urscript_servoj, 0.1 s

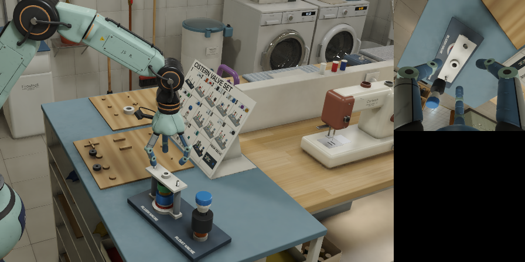R joints 18 22 93 2 59 -35, 485 -155 189, 0 0 -100, 96 28 0, 73, tips 0 -45 147, 38 22 147, -39 23 146. Torso joints 300. Base. Camera 73 -1218 902, 37 79 -48, 92 -39 6
servoj([0.3107, 0.3799, 1.6212, 0.0350, 1.0366, -0.6133])
rq_move(124)
set_thumb([0.000, -0.045, 0.147])
set_index([0.038, 0.022, 0.147])
set_middle([-0.039, 0.023, 0.146])
set_torso([0.300])
set_base([0.000, 0.000, 0.0000])

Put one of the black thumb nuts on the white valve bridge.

servoj([0.2517, 0.3025, 1.7458, 0.0291, 0.9893, -0.5207])
rq_move(137)
set_thumb([0.000, -0.041, 0.146])
set_index([0.034, 0.020, 0.146])
set_middle([-0.034, 0.020, 0.146])
